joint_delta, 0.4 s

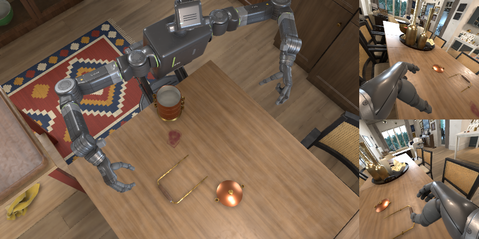R joints 103 98 -76 94 115 -49 38, 501 -499 230, 39 68 -62, 87 -49 0, 47, tips 15 15 124, 21 77 125, 4 78 125, -13 78 122, -28 80 110. L joints 100 77 -73 116 105 -44 56, 501 203 230, 0 -79 -61, -100 0 0, 96, tips 14 11 123, 24 -105 124, 6 -105 125, -11 -40 70, -21 -38 68. Torso joints 158. Base. Camera 789 -466 1331, -33 21 -92, 54 84 0

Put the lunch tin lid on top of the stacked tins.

R500500500500500500500501t500500500m500500500r500500500l500500500 L499491498498490503509496t500491501i500508501m500506500r501499496l500499493 B500500500
